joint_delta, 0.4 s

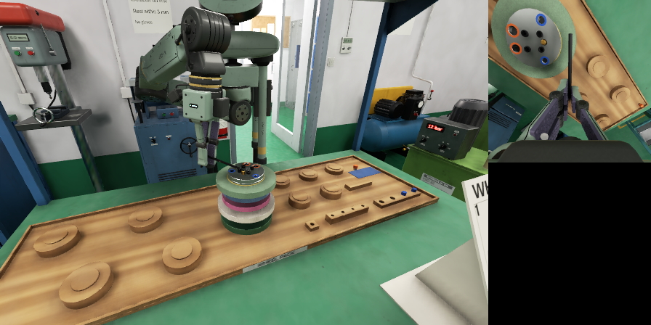R joints 57 111 -71 91 107 -110 -25, 719 -84 203, 4 -10 -99, 90 -43 8, 4. Torso joints 617. Base. Camera 1175 -23 418, -89 6 -45, 7 100 -1

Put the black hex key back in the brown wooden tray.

R566468522541467545051496 B500500500
